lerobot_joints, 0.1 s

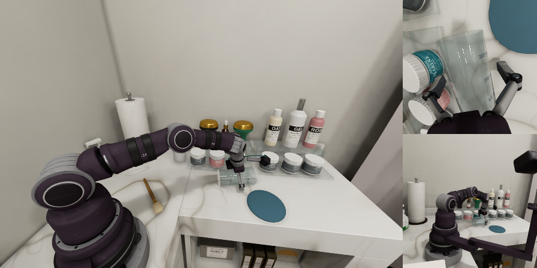R joints 7 75 -16 43 -32 36 -126, 427 -27 36, 36 13 -92, -53 -78 -32, 86. Camera 57 -268 418, 56 71 -44, 78 -62 0
{"j1.pos": 6.5, "j2.pos": 75.1, "j3.pos": -15.6, "j4.pos": 43.5, "j5.pos": -32.2, "j6.pos": 35.6, "j7.pos": -126.3, "grip.pos": 93}

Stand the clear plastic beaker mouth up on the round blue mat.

{"j1.pos": 6.6, "j2.pos": 76.1, "j3.pos": -15.3, "j4.pos": 42.4, "j5.pos": -31.7, "j6.pos": 35.7, "j7.pos": -126.3, "grip.pos": 94}
